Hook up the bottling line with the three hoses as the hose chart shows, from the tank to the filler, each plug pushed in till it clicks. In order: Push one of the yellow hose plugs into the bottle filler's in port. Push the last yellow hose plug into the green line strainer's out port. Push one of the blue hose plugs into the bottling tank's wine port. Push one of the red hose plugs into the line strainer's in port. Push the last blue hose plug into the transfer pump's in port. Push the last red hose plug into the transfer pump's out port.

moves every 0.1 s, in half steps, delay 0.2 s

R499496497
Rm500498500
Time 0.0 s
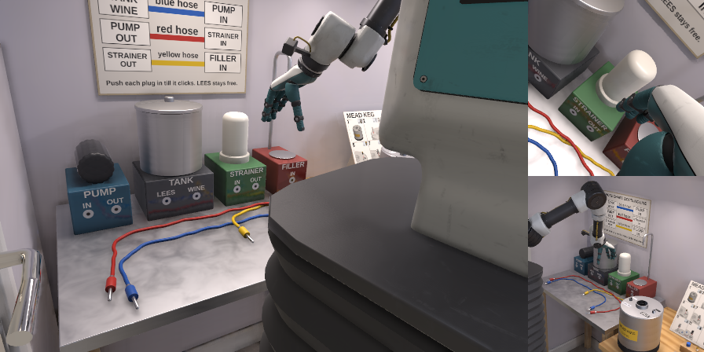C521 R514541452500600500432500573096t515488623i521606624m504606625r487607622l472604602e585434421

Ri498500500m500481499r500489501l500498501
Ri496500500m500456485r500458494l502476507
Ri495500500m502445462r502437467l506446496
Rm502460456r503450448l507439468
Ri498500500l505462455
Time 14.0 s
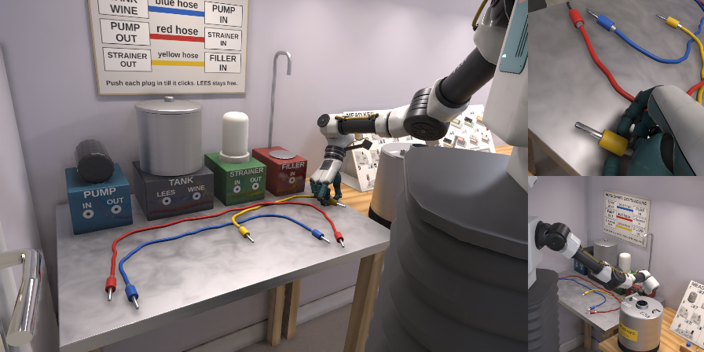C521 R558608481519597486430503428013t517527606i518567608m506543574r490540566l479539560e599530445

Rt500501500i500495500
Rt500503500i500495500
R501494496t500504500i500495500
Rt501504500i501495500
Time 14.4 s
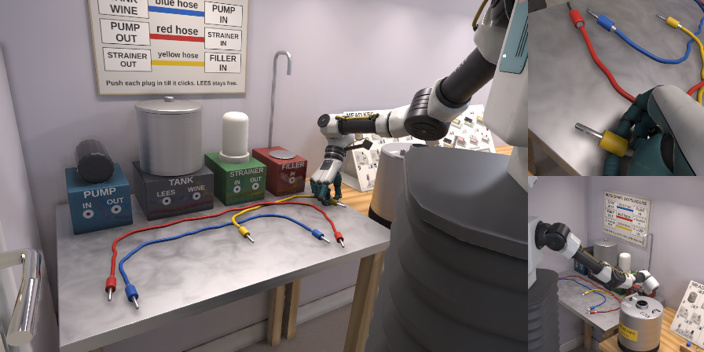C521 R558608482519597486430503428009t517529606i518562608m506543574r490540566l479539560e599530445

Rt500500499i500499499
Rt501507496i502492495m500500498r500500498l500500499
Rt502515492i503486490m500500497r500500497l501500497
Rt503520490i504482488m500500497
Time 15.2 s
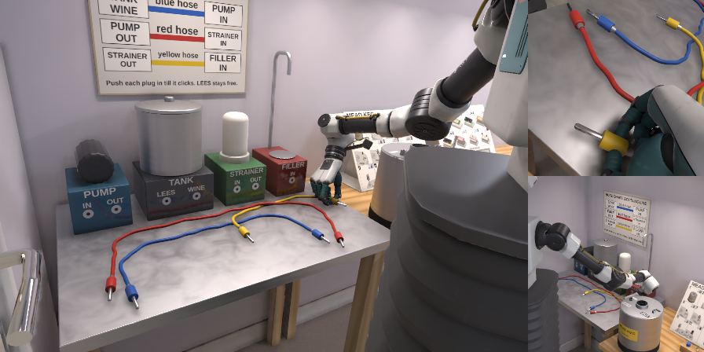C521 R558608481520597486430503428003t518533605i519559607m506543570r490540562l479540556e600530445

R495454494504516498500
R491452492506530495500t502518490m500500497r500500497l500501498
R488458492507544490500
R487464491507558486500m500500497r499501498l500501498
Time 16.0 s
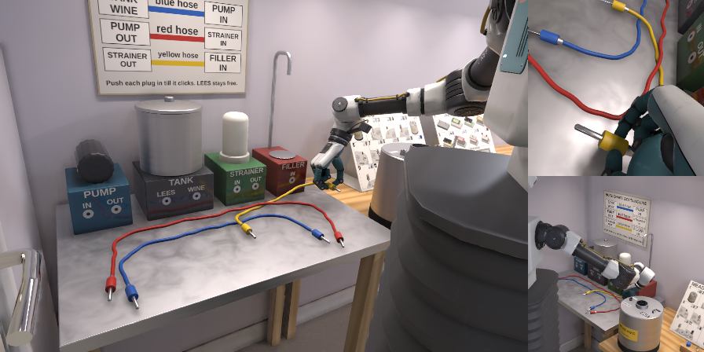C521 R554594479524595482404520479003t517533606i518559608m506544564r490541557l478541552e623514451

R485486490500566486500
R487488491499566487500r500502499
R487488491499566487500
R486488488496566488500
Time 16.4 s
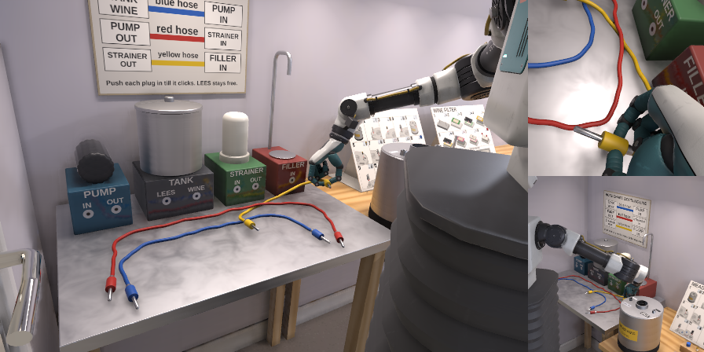C521 R552592477523593472406529517004t517533606i519559608m506544563r490542556l478542551e627506453

R486490488495568489500
R486492488496570492500
R488492489496572492500
R486494488496574495500
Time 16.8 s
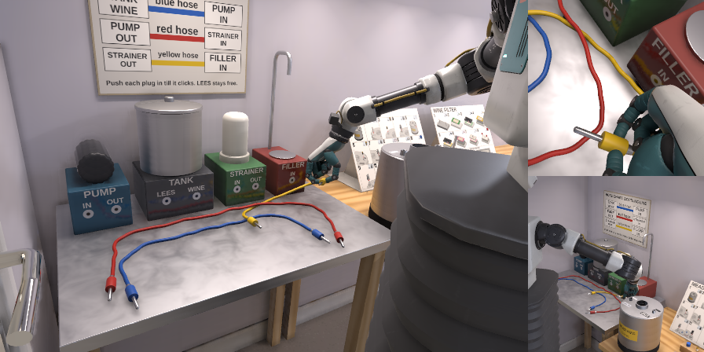C521 R549590475515591461425536555004t517534606i519559608m506545563r490543556l478542551e629504453

R489496488496576495500
R489498485498578496500
R487498487501580498500
R489500488503580499500
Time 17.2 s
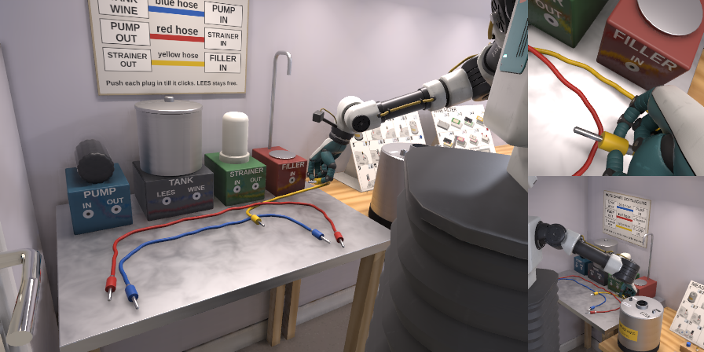C521 R545590473493590456468540586003t516534606i519559608m506545563r490543556l478542551e631509449

R491500489503580499500
R491502489504580498500
R492504490507580497500
R491504492508578496500
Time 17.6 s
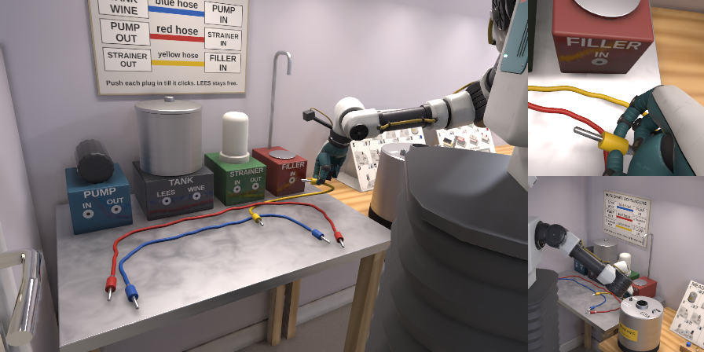C521 R543590472474590466511538592003t516534606i519559608m506545563r490543556l478542551e630526439

R493506493509578494500
R492508494508578491500
R492512497507578490500
R490514500507566490500
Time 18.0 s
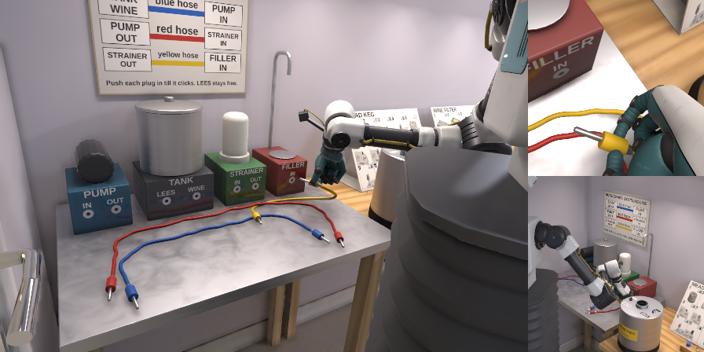C521 R542592471465593490563531571003t516534606i519559608m506545563r490543556l478542551e618545425

R491518506506552492500
R489522512503532495500
R492522516502514497500
R495514511
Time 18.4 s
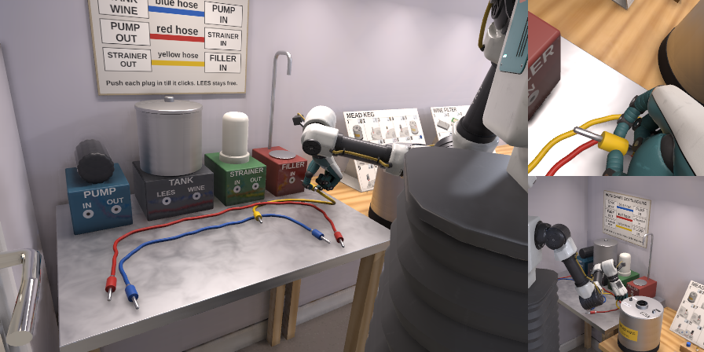C521 R540596473468595503583527549003t516534606i519559608m506545563r490543556l478542551e603552417

hold
Rt505518490
R498496499
hold
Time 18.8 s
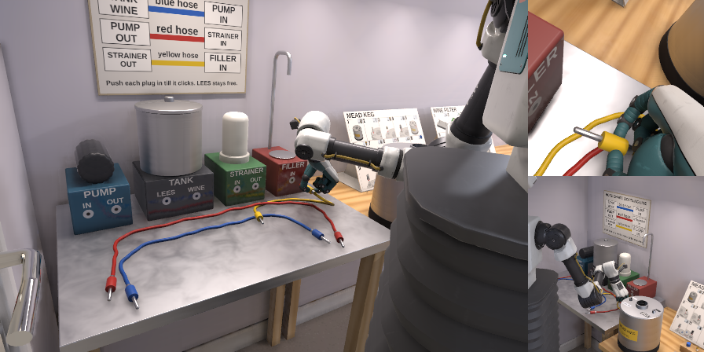C521 R540598475468595504584526548004t517533606i519559608m506545563r490543556l478542551e601552417

hold
hold
hold
hold
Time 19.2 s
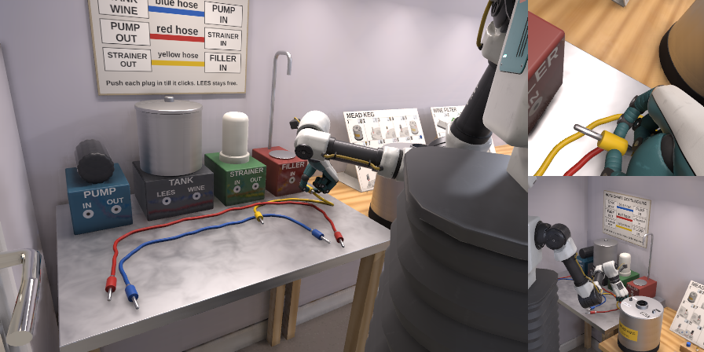C521 R539598475468595504584526548004t518533606i519559608m506545563r490543556l478542551e601552417

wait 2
R494498505495504497500
R487500515491506496500
R481498524487508494500
R480498525487508494500
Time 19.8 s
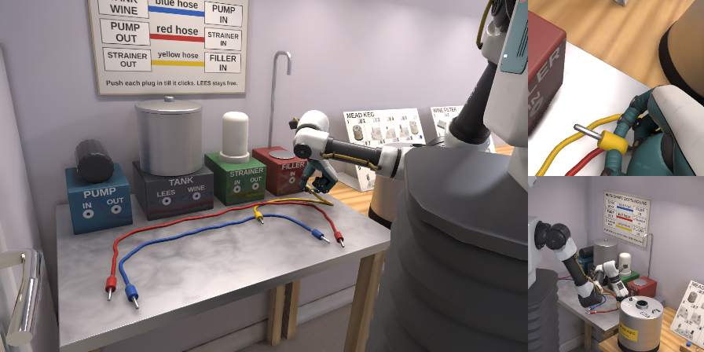C521 R538598477470595501585526545004t518533606i519559608m506545563r490543556l478542551e598551418

R483496522492506494500
R488496514
R495496507
hold
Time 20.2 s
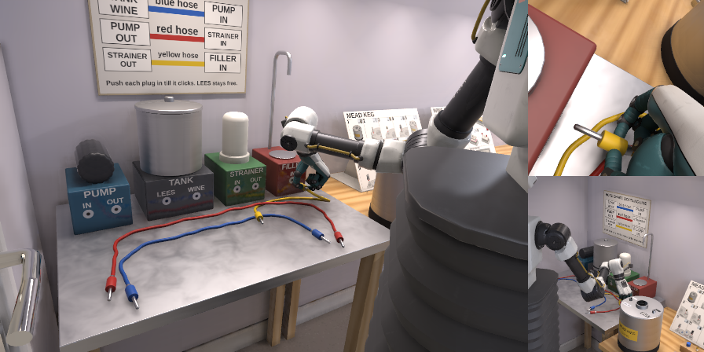C521 R535598481473596497588526541004t518533606i519559608m506545563r490543556l478542551e590549422

hold
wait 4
R498498499
hold
hold
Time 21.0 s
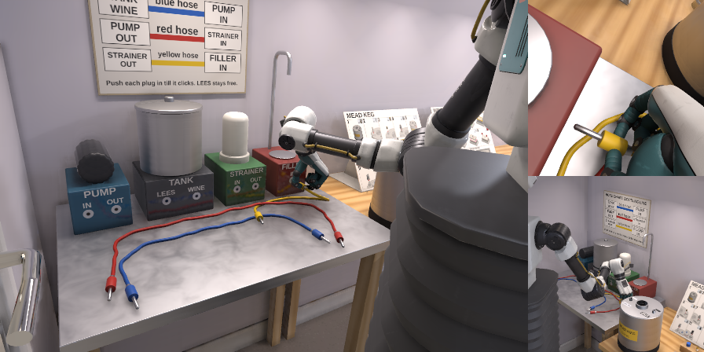C521 R535598481473596497588526541004t518533606i519559608m506545563r490543556l478542551e590549422

hold
R501496498
hold
R500496500t502518489
R497496505
R494496508
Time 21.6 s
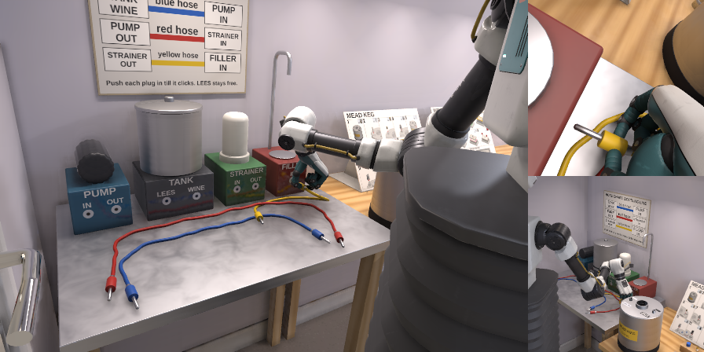C521 R535598481473596497587526541004t518533606i519559608m506545563r490543556l478542551e589549422

R495498511
R496498509
R494496508
R493496507
